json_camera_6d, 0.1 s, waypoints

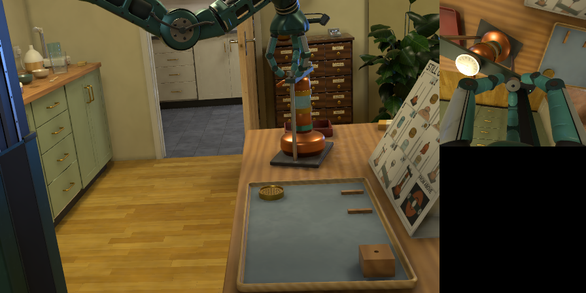R 185 -197 1299, 8 95 30, -42 31 -85, 36, tips 0 -26 152, 23 13 152, -23 13 152. Base. Camera 484, -9 -95 -30
{"arm": {"position": [0.185, -0.197, 1.299], "rotation": [0.902, 0.058, -0.428, -0.423, 0.309, -0.852], "gripper": 0.036, "thumb": [0.000, -0.026, 0.152], "index": [0.023, 0.013, 0.152], "middle": [-0.023, 0.013, 0.152]}, "base": [0.000, 0.000, 0.000]}

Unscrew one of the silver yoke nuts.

{"arm": {"position": [0.184, -0.197, 1.299], "rotation": [0.567, 0.200, -0.799, -0.820, 0.238, -0.521], "gripper": 0.036, "thumb": [0.000, -0.026, 0.152], "index": [0.023, 0.013, 0.152], "middle": [-0.023, 0.013, 0.152]}, "base": [0.000, 0.000, 0.000]}
